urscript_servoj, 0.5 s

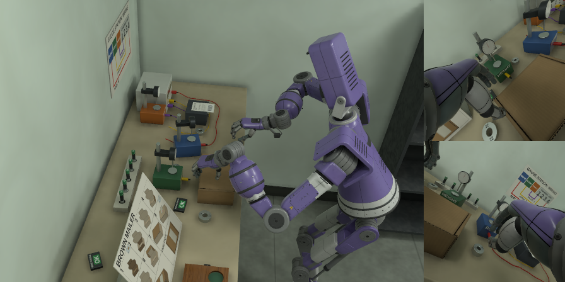R joints 90 55 -92 137 -1 -73 87, 484 -102 135, 49 9 -87, 85 15 50, 14, tips 16 35 121, 21 63 124, 4 66 124, -13 70 122. L joints 60 35 -18 112 42 -93 26, 538 195 153, -1 -14 -99, -99 12 -1, 60, tips 15 -9 124, 21 -84 125, 4 -84 125, -12 -85 122. Torso joints 458. Base. Camera 216 1538 1425, 18 -76 -62, -96 -27 5
servoj([1.5759, 0.9598, -1.6105, 2.3972, -0.0204, -1.2744, 1.5260]) # right
rq_move(217) # right
set_thumb([0.016, 0.035, 0.121]) # right
set_index([0.021, 0.063, 0.124]) # right
set_middle([0.004, 0.066, 0.124]) # right
set_ring([-0.013, 0.070, 0.122]) # right
servoj([1.0386, 0.6048, -0.3059, 1.9468, 0.7402, -1.6289, 0.4624]) # left
rq_move(96) # left
set_thumb([0.015, -0.009, 0.124]) # left
set_index([0.021, -0.084, 0.125]) # left
set_middle([0.004, -0.084, 0.125]) # left
set_ring([-0.012, -0.085, 0.122]) # left
set_torso([0.458])
set_base([0.000, 0.000, 0.0000])

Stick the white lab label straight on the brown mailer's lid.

servoj([1.4383, 1.3191, -1.5954, 2.1799, -0.6402, -0.7812, 1.9599]) # right
rq_move(176) # right
set_thumb([0.015, 0.024, 0.124]) # right
set_index([0.021, 0.070, 0.125]) # right
set_middle([0.004, 0.069, 0.125]) # right
servoj([1.0532, 0.5979, -0.3123, 1.9301, 0.7424, -1.6377, 0.4603]) # left
rq_move(95) # left
set_thumb([0.016, -0.009, 0.124]) # left
set_torso([0.457])
set_base([0.000, 0.000, -0.0001])
